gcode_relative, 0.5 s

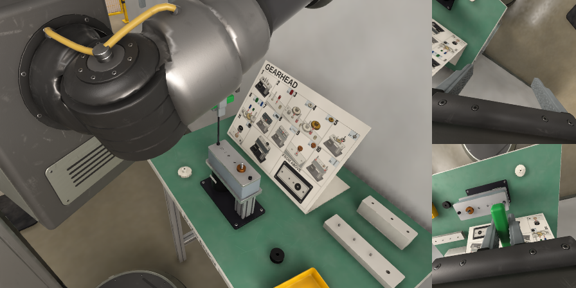R 421 -138 1109, 0 1 -100, 41 91 0, 17. L 583 188 1256, 0 0 -100, 0 100 0, 110. Base. Camera -92 -473 1554, 61 41 -68, 55 -83 0

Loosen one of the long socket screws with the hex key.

T1 G91 G1 X0.3 Y-0.2 Z3.7 A-0.1 B0.0 C-2.2 S0.0
